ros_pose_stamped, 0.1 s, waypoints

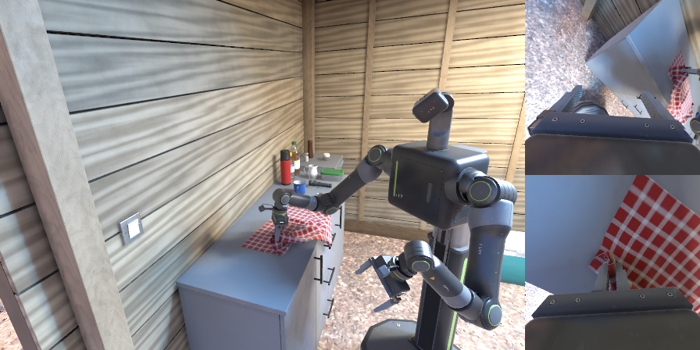R 569 -377 65, 17 0 -99, -22 -97 -4, 11. L 496 177 160, 33 -49 -81, -9 -86 50, 110. Camera 1047 769 830, -33 -88 -34, -93 37 -6
right_pose: {position: {x: 0.5692, y: -0.3768, z: 0.0651}, orientation: {x: -0.990, y: 0.113, z: -0.085, w: 0.012}}
right_gripper: {position: 0.0112}
left_pose: {position: {x: 0.4963, y: 0.1770, z: 0.1596}, orientation: {x: 0.950, y: 0.002, z: 0.173, w: 0.260}}
left_gripper: {position: 0.1100}

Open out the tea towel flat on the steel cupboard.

right_pose: {position: {x: 0.5570, y: -0.3566, z: 0.1006}, orientation: {x: -0.980, y: 0.153, z: -0.118, w: 0.040}}
right_gripper: {position: 0.0062}
left_pose: {position: {x: 0.4959, y: 0.1767, z: 0.1597}, orientation: {x: 0.949, y: 0.000, z: 0.171, w: 0.263}}
